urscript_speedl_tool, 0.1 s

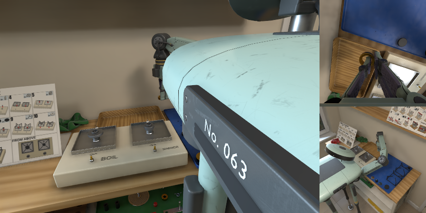R 8 278 795, 0 100 1, 51 1 -86, 8. Base. Camera 443, -1 39 92, 100 4 0

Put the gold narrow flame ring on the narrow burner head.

speedl(in_tool([-0.155, 0.135, -0.008, 0.07, -0.02, -0.46]), a=5)
rq_move(243)
set_base([0.000, 0.000, 0.00])
